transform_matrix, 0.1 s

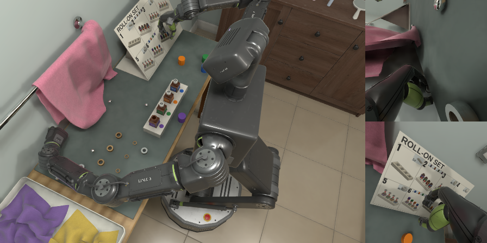R 352 -426 982, 0 1 -100, 91 -42 -1, 33, tips 15 23 124, 23 71 125, 6 71 125, -10 41 66, -21 39 60. L 696 149 794, 69 -12 -71, 17 99 0, 20, tips 16 -22 125, 15 -71 126, 6 -44 74, -10 -40 66, -21 -39 60. Base. Camera 95 491 1836, 7 -49 -87, -97 -25 6
right matrix: 0.423 0.906 -0.003 0.352 0.906 -0.423 0.005 -0.426 0.003 -0.005 -1.000 0.982; gripper: 0.033; thumb: 0.015 0.023 0.124; index: 0.023 0.071 0.125; middle: 0.006 0.071 0.125; ring: -0.010 0.041 0.066; little: -0.021 0.039 0.060
left matrix: -0.699 0.168 0.695 0.696 0.121 0.986 -0.116 0.149 -0.704 0.003 -0.710 0.794; gripper: 0.020; thumb: 0.016 -0.022 0.125; index: 0.015 -0.071 0.126; middle: 0.006 -0.044 0.074; ring: -0.010 -0.040 0.066; little: -0.021 -0.039 0.060
base: 0.000 0.000 0.000

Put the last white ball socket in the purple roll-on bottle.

right matrix: 0.423 0.906 -0.003 0.352 0.906 -0.423 0.005 -0.426 0.004 -0.005 -1.000 0.982; index: 0.024 0.070 0.125; middle: 0.006 0.071 0.126; ring: -0.010 0.041 0.065; little: -0.021 0.039 0.059
left matrix: -0.699 0.169 0.695 0.695 0.122 0.986 -0.117 0.148 -0.705 0.003 -0.710 0.793; gripper: 0.013; thumb: 0.015 -0.029 0.124; index: 0.015 -0.066 0.125; little: -0.021 -0.039 0.059
